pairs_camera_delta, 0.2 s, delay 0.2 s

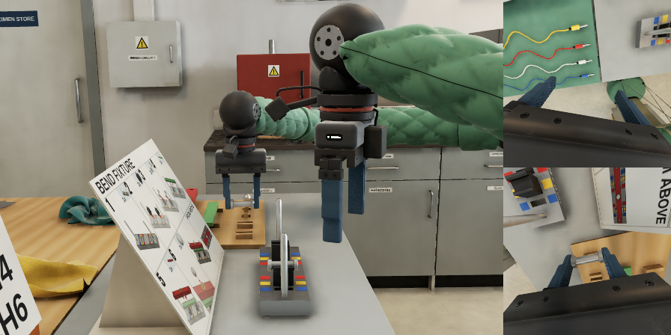R -21 80 1170, 3 98 20, -100 2 2, 53. L 115 61 637, 2 98 20, 40 -19 90, 110. Camera 420, -2 -98 -20

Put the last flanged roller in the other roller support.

R: position x=-1 y=+10 z=-85 rotation rx=-0.2 ry=-0.1 rz=+0.3 grip=-10 | L: position x=+0 y=+0 z=+0
